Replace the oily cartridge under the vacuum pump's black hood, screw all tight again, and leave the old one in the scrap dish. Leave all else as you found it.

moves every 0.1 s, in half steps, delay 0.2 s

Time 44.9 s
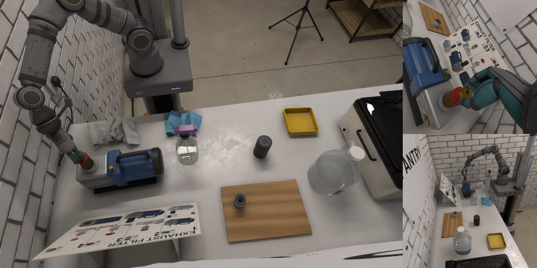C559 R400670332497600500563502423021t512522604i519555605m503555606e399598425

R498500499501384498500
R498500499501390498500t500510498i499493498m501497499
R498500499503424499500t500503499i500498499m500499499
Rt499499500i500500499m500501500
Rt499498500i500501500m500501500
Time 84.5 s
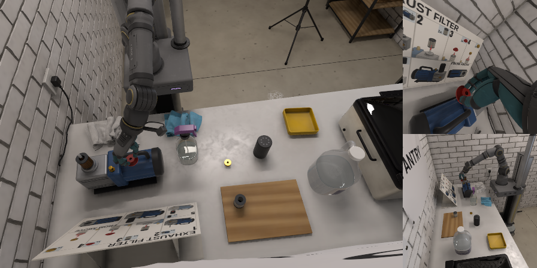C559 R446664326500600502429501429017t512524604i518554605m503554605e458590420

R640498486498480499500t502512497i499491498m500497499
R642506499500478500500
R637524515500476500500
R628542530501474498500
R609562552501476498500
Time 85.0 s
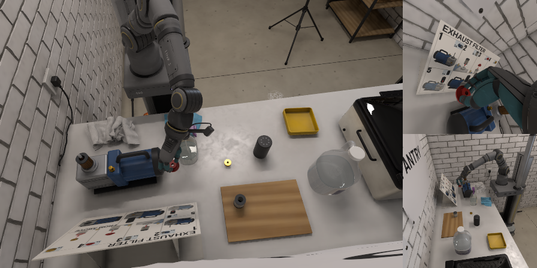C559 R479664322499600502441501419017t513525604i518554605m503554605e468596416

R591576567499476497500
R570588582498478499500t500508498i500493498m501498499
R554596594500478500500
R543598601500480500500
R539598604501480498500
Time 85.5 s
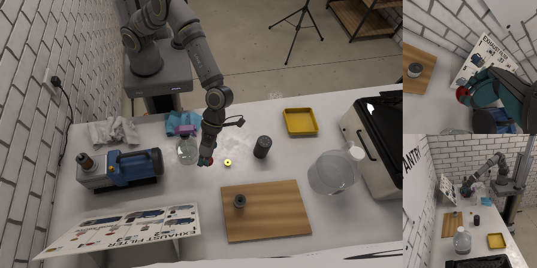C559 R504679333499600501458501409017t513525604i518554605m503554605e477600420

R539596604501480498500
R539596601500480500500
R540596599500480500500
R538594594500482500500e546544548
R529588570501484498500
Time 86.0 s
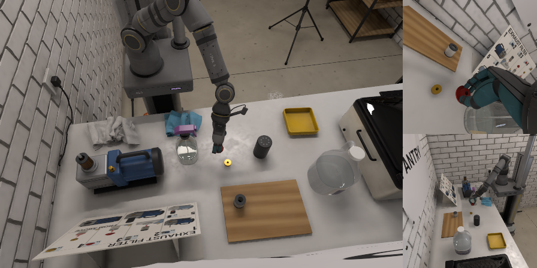C559 R514701356499600501473501404017t513524604i518554605m504554605e486603431

R516580544501486498500
R506562517
R501542505
R500522500
Rt501506499i499495499m500499500
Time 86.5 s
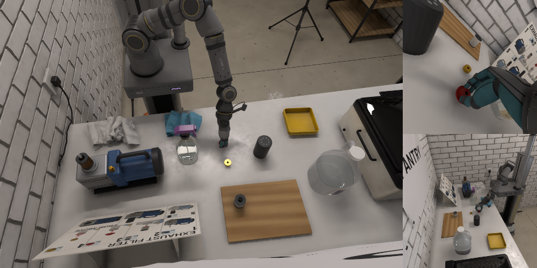C559 R520721371499600501485501401017t513524604i518554605m504554605e495614439

R498500499500498500500t500502500i500498500
R498496499t500499500i500501500m500501500
Rt500499500i500501500m500501500
Rt500498500i500502500m500502500
Rt500498500i500503500m500503500
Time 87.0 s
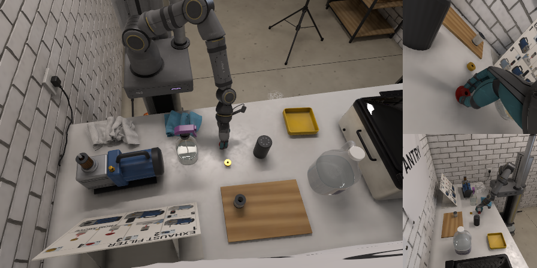C559 R521723371499600501486501401019t513523605i518555606m503554605e497616440

Rt500495500i500506500m500506500
Rt500490500i500510500m500511500
Rm500509500
hold
hold
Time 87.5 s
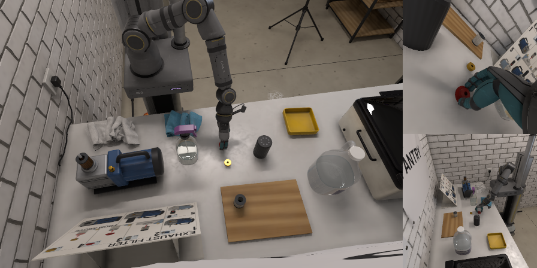C559 R521723371499600501486501401030t512518605i518561606m503561606e497616440

hold
hold
hold
R498470499500504500500i499500500
R496440495500508500500t500498500i499502500m500502500
R483406481500514500500t500493500i500508500m500507500
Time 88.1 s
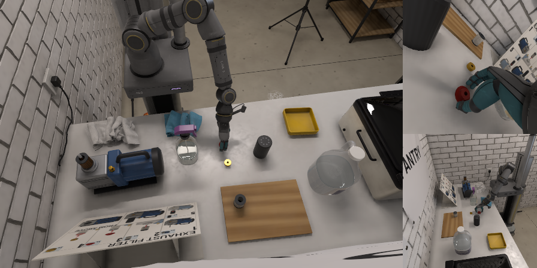C559 R520723371499600501486501401042t512512605i518566606m503567606e497616440

R468388463500516500500t500490500i500511500m500510500
R457376447502518501500
R451372437502520501500
R451372437500520500500
R453372438500520500500
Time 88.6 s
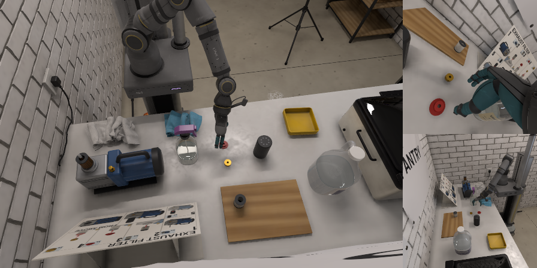C559 R515700364499600501475501403061t512503605i518577606m503576606e486602437

R454374439500518500500
R451376437502520501500
R451380437500520500500
R448382438500520500500
R439386442499520502500
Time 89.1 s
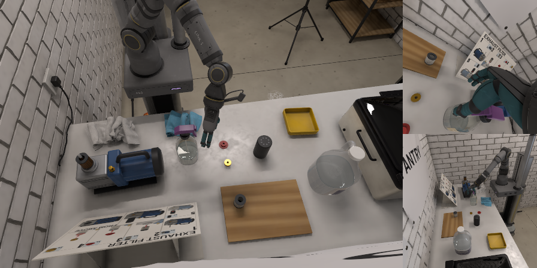C559 R504671350500600502460501408063t512502605i518577606m503577606e471591433

R425394442499522502500
R406410448500524500500
R387432455500524500500
R369462466500524500500
R359490476500524500500
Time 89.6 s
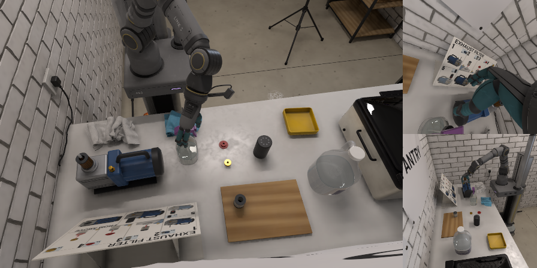C559 R487648338500600501445501417063t512502605i518577606m503577605e464588430

R356516486500522500500
R357530491501520503500
R358538494501520503500
R359540497500520500500
R362542499500520500500
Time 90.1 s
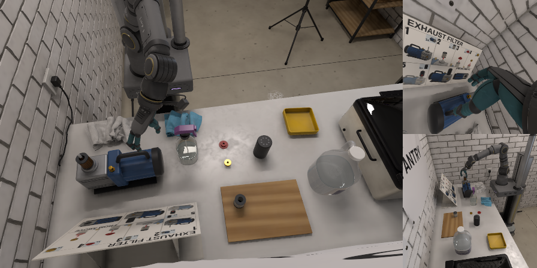C559 R456648334500600502431501428063t512502605i518577606m503577606e455585430

R364542500500520500500
R367540499500520500500
R364538495500518500500
R363538497500518500500
R366536496499518502500
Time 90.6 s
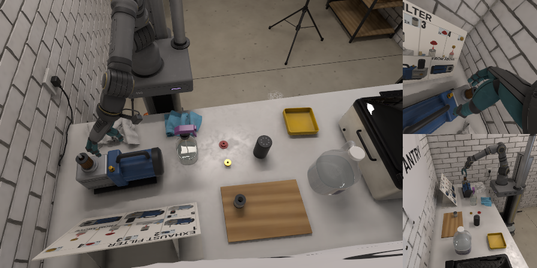C559 R424658334501600502420502439063t512502605i518577606m503577606e451585427

R385532498499516502500
R411524497499512502500
R448514498
hold
hold
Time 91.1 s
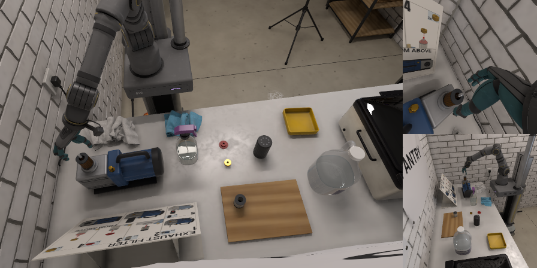C559 R398665334500600502414501449063t512502605i518577606m503577606e448588417

hold
R500500500
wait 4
R500500500
hold
hold
R500518500t500503500i500497500m500495500
R500540500
R500558500t500503500m500495500
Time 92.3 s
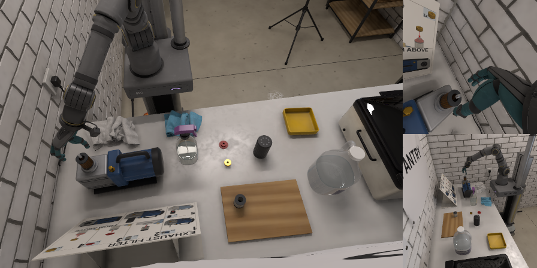C559 R397665334500600502414501450063t512502605i518577606m503577606e447589416

R499564497t500503500i500497500
R498560499t500503500
R500552500t500503500i500497500m500496500
R500532500t500503500i500497500m500495500
Rt500503500m500495500
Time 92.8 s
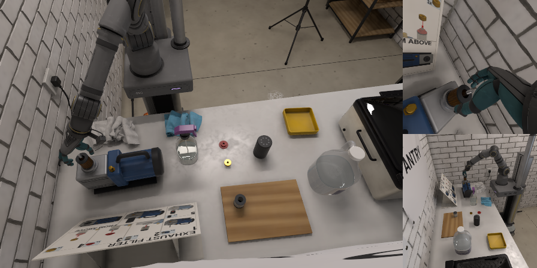C559 R397677334500600502414501450054t513506605i518573606m503571606e449592411

R498502499t500504500i500497500m500495500
Ri500497500m500494500
Rt500504500i500497500m500494500
R500500500500498500500t500504500i500496500m500494500
Rt500504500i500495500m500494500
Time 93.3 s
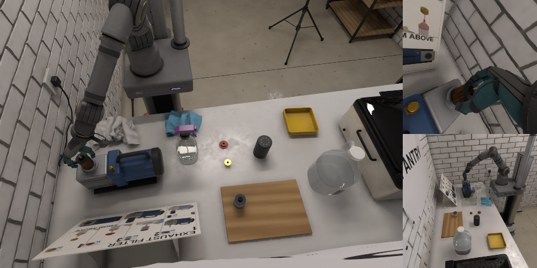C559 R397681334500600502414501450044t513510605i518569606m503564606e450594409

Rt500504500i500494500m500499500
Rt500500499i500494499m500500499
Rt500499500i500493500
Rt500501499i500498499m500498499
R499496497t500509499i500496499m500496499
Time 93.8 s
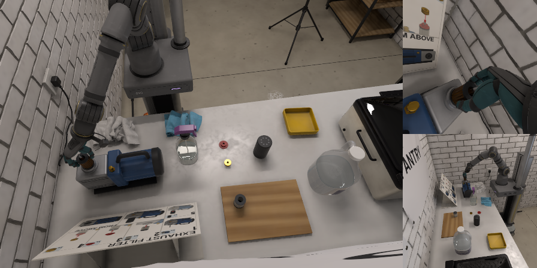C559 R397681334500600502414501449036t513513605i518562606m503561606e450594409

R499474497500492500500t501514498i500492498m500494499
R498446499500484500500t500511499i500493499m500495499
R497418501500476500500t501512499i500492499
R499402502501470498500
R504394500501466498500t501512498
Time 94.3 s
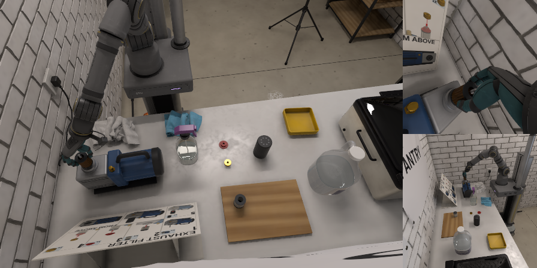C559 R397677333500600501416501445034t513514604i518560605m503560605e448592412

R516396505500464500500
R554424518500462500500t501513498i499492498m501495499
R597456533500458500500t501514498
R627480541500456500500t501515497i499490497m500494498
R634486543500456500500t501517497m500493498
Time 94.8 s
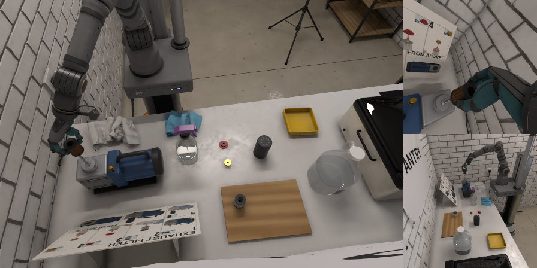C559 R401655334500600501433501425033t513514605i518560606m503560605e440584427

R633488542501458498500
R631490541501458498500
R633490542501458498500
R634490543503456499500
R633490545503456499500
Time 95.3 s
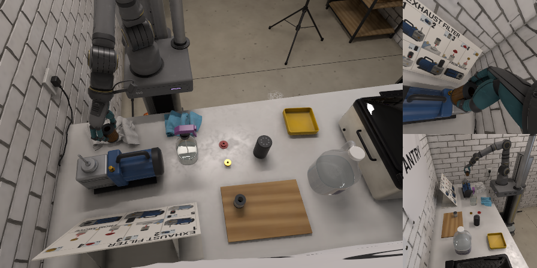C559 R430651343499600501462500407033t513514605i518560605m503559605e436580444

R631490548501456498500
R633492549501456498500
R635496550501456498500
R635502546503456499500
R634506543501456498500
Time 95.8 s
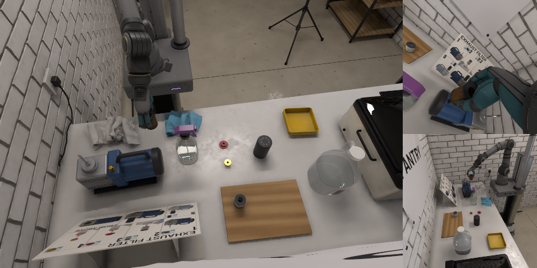C559 R461649353498600500496500400033t513514605i518560605m503559605e433580451

R635510542501456498500
R636514540501456498500
R635520542501458498500
R634524543501458498500
R632530544501456498500
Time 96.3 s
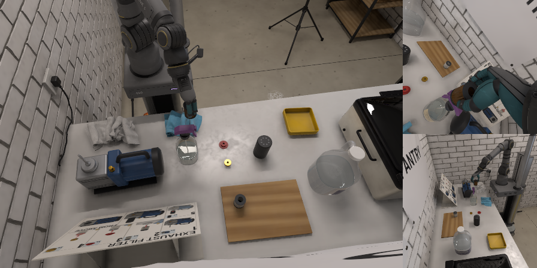C559 R493650363498600500530501405033t513514605i518560605m503559605e437580448

R632534544501456498500
R632536544501456498500
R633536542501458498500
R633536542501458498500
R631536541499456497500e578530462
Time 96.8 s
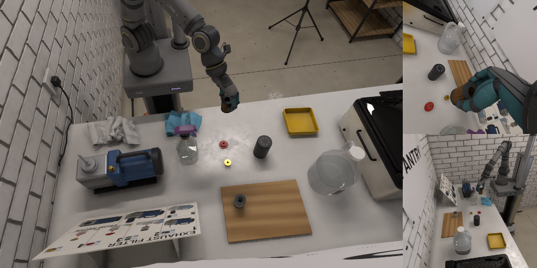C559 R524657373498600500560501420033t513514605i518560605m503559605e449581439

R629534540499456497500
R624532537499458497500
R603526530501466498500
R577520524501476498500
R541512512501486498500
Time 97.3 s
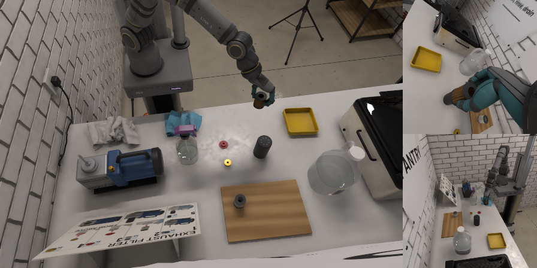C559 R554664383498600499584501445033t513514605i518560605m503559605e466589430

hold
R503500499
hold
R498498499
hold
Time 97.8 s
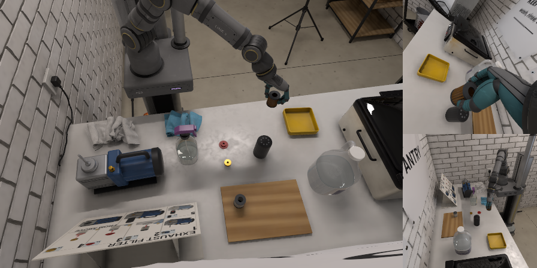C559 R565667386498600499589501455033t513514605i518560605m503559605e472594426

hold
R497498498
hold
R497498498
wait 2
B500504500
B499515500
B497530500
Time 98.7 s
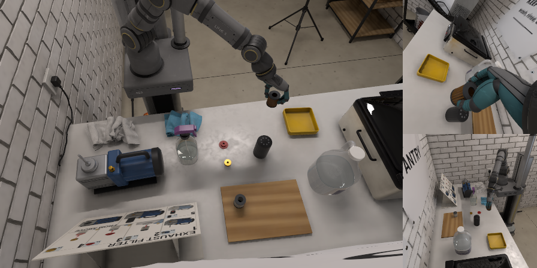C559 R565667386499600499589501455033t513514605i518560605m503559605e472593426

B496544500
B496553500
B496557500
B495556500
R497498498 B496549500
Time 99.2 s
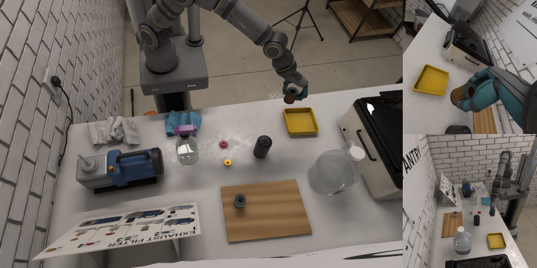C559 R585667390499600499589501455033t513514605i518560605m503559605e489593430

B497538500
B498523500
hold
hold
hold
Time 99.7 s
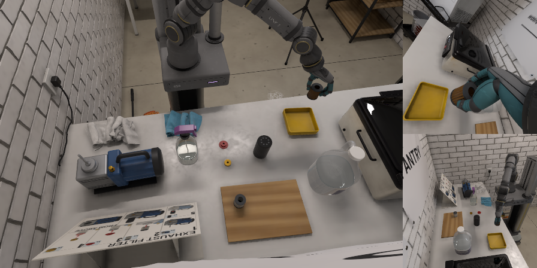C559 R604667395498600499589501455033t513514605i518560605m503559605e511593435

hold
hold
hold
hold
R503526502t500517496i499491498m501493497
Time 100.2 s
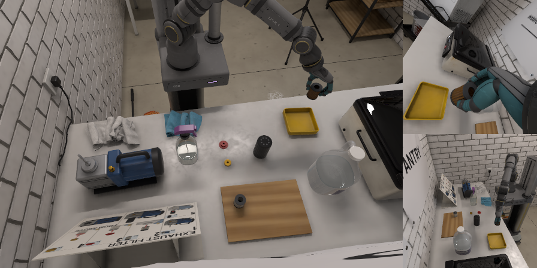C559 R604667395498600499589501455033t513514605i518560605m503559605e511593435

R509556505
R514596508499500502500
R517620510
R522636510499500502500
R523636509499500502500
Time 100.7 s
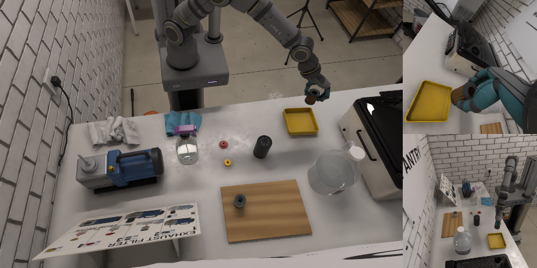C559 R606679396498600499589502455033t512514604i518560605m504559605e515596434

R517622507499500502500
R509604505
R503580502
R500564500
R500552500
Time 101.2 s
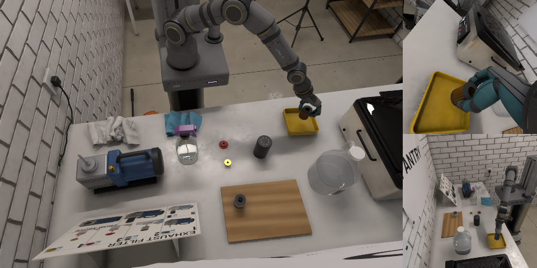C559 R610707398496600499589503455033t512514604i518560605m504559605e528611433

R500542500
R498528499500500500500
Rt501513498i500493499m500495498
R497502501t500504500i500498500m500498500
R497498501500498500500t500499500i500501500m500501500
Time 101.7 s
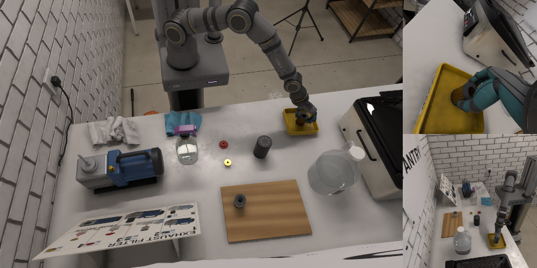C559 R610718398496600499589503455033t512514604i518560605m504559605e532619432

Rt500499500m500501500
Rt500498500i500502500m500502500
Rt500498500i500502500m500502500
Rt500495500i500507500m500507500
Rt500490500i500512500m500513500
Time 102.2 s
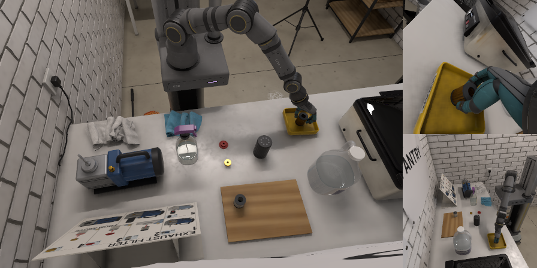C559 R610718398496600499590503456038t512511604i518562605m503562605e532619432

Rt500490500i500513500m500514500
Rt500494500
R500500500i500505500
hold
hold
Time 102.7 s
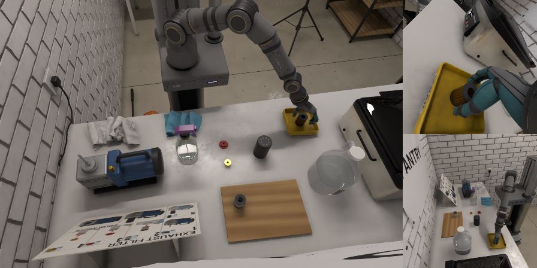C559 R610718398496600499590503456062t512502605i518576605m503576605e532619432

hold
R500472500500504500500
R499446497500510500500t500497500i500503500m500503500
R489422487500516500500
R473418471500518500500
R448430442501520498500
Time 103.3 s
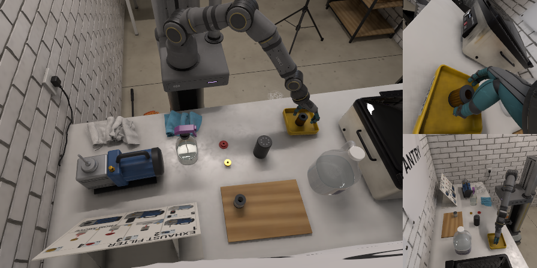C559 R611714398496600499589503454064t512501605i518578605m503578605e532616433

R426450416501522498500
R414464401500524500500
R411470398500524500500
R410470399500522500500
R411472398500522500500
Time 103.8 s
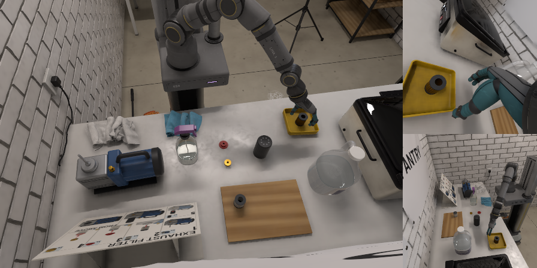C559 R598700384497600499580502440069t512498604i518580605m503580605e523605432

R411474398500522500500
R411480395500524500500
R408488396500524500500
R409494394500522500500
R409500394500522500500
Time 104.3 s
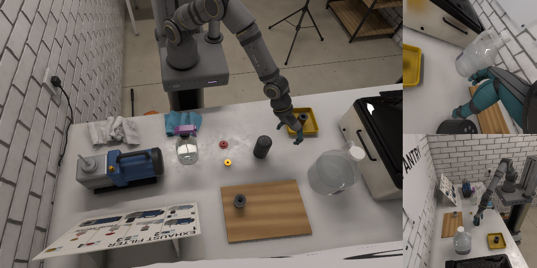C559 R578694361497600500568502427069t512498604i518580605m503580605e513601423

R409508394500522500500
R409514394498524499500
R409520394499524497500
R409524394498524499500
R406526395498522499500
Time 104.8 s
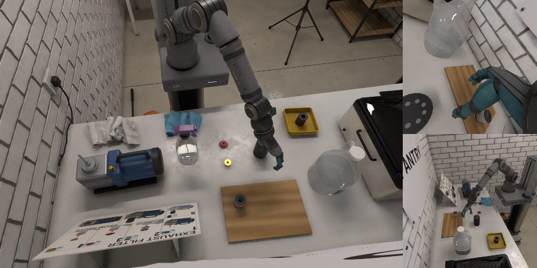C559 R557695337497600501554502416069t512498604i518580605m503580605e504605412

R410526399498522499500
R416524405498522499500
R431520423498518499500
R448514442498514499500
R470506469
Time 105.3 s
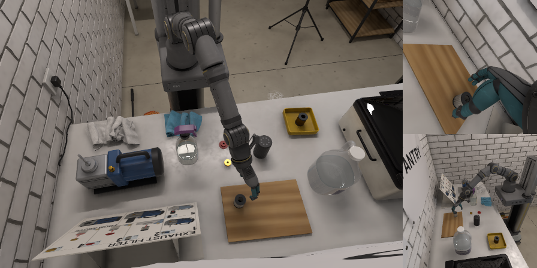C559 R536700314498600501538501407069t512498604i518580605m503580605e497616401

hold
R497498498
R498498499500500500500
hold
hold
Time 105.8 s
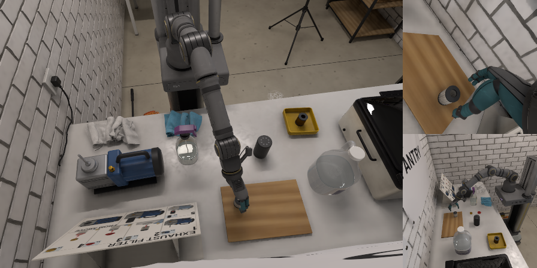C559 R529702306499600500532501405069t512498604i518580605m503580605e495622398

hold
R511512502t501505500i500495500m500495500
R520528505
R519546504m500495500
R510554503t500505500i500496500m500495500
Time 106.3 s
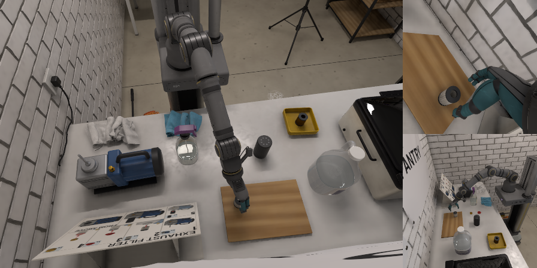C559 R530703306499600501532501405065t513501605i518578605m503578605e495622398

R502558501t500505500i500496500m500495500
R500552500t500502500i500499500m500499500
R500532500t500508500i500495500m500498500
R500514500t500504500m500495500
R500502500500498500500t500504500
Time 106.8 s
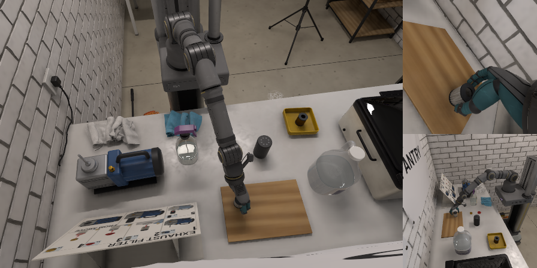C559 R532715307499600501532501405053t513507605i518573605m503572605e498630396

Rt500504500i500495500m500495500
Ri500495500m500495500
Rt500504500i500495500m500495500
Rt500504500i500495500m500495500
Rt500504500i500495500m500495500
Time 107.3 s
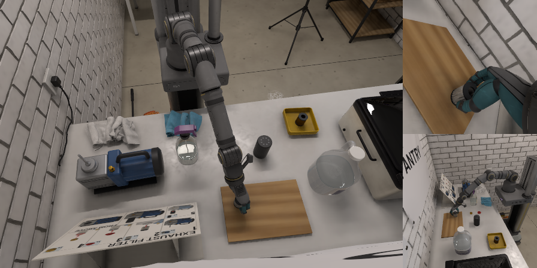C559 R533716307498600501533501406039t513513605i518565605m503565605e498632396

Rt500499500i500499500m500495500
Rt500505499i500497499m500499499
Rt500513498i499493499m500498499
R498496499
R498478499500496500500t501512498m500497499
R495454501500494500500t501512498i500491498m501495499
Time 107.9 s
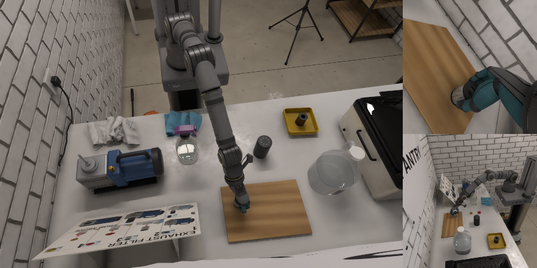C559 R533716307498600501533501406035t513514604i518562605m503561605e498632396

R473434510500490500500
R450424519500488500500t501512498
R421420528500486500500t501514497i499491498m500495499
R403420536500484500500t501516497i499490498m500494499
R392422539500482500500t502517496i499489497m500494498
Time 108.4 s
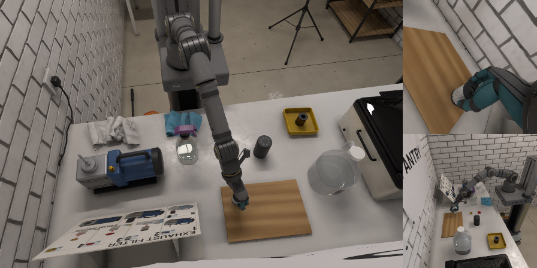C559 R529707308498600500538501407033t513516605i518561605m504561605e492623397

R387424539500482500500
R386426538503482499500
R385426539503484499500t501517496i499489498
R385426539503484499500
R386426540500482500500
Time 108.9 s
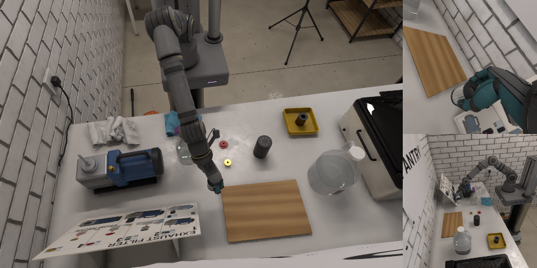C559 R506689317498600499549500413033t513516604i518561605m503561605e470606405

R386428540502482501500
R385430542503482499500
R384434541503484499500
R380440539501484498500
R378444538500484500500
